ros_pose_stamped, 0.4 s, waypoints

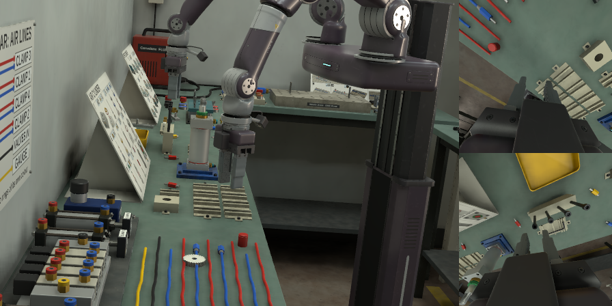R 475 -367 193, 0 0 -100, -40 -92 0, 29. L 473 338 111, 0 0 -100, 34 -94 0, 39. Base. Camera 930 1868 543, -27 -93 -22, -96 26 9
right_pose: {position: {x: 0.4754, y: -0.3672, z: 0.1926}, orientation: {x: 0.979, y: -0.205, z: 0.001, w: 0.000}}
right_gripper: {position: 0.0289}
left_pose: {position: {x: 0.4726, y: 0.3384, z: 0.1111}, orientation: {x: 0.985, y: 0.173, z: 0.000, w: 0.001}}
left_gripper: {position: 0.0387}
base: {forward: 0.0000, left: 0.0000, turn_left: 0.000}

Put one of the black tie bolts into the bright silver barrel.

right_pose: {position: {x: 0.4760, y: -0.3677, z: 0.1655}, orientation: {x: 0.980, y: -0.200, z: -0.001, w: -0.003}}
left_pose: {position: {x: 0.4728, y: 0.3382, z: 0.1110}, orientation: {x: 0.985, y: 0.173, z: 0.000, w: 0.001}}
base: {forward: 0.0000, left: 0.0001, turn_left: 0.000}
